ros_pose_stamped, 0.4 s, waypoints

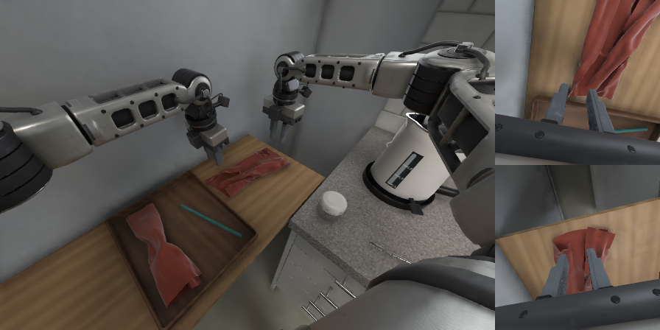R 531 -304 87, -3 5 -100, -92 -40 0, 28. L 507 -89 88, 5 -11 -99, -92 -40 0, 28. Base. Head -22 45. Camera 115 -30 444, 66 -27 -71, -37 -93 0
right_pose: {position: {x: 0.5307, y: -0.3044, z: 0.0866}, orientation: {x: -0.836, y: 0.549, z: 0.025, w: 0.014}}
right_gripper: {position: 0.0276}
left_pose: {position: {x: 0.5071, y: -0.0889, z: 0.0884}, orientation: {x: 0.834, y: -0.549, z: 0.051, w: 0.033}}
left_gripper: {position: 0.0278}
base: {forward: 0.0000, left: 0.0000, turn_left: 0.000}
head: {pan: -0.384, tilt: 0.785}

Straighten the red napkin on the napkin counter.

right_pose: {position: {x: 0.5255, y: -0.3056, z: 0.0859}, orientation: {x: -0.832, y: 0.554, z: 0.018, w: 0.022}}
right_gripper: {position: 0.0271}
left_pose: {position: {x: 0.5046, y: -0.0897, z: 0.0863}, orientation: {x: 0.830, y: -0.555, z: 0.052, w: 0.031}}
left_gripper: {position: 0.0318}
base: {forward: 0.0001, left: 0.0000, turn_left: 0.000}
head: {pan: -0.383, tilt: 0.785}
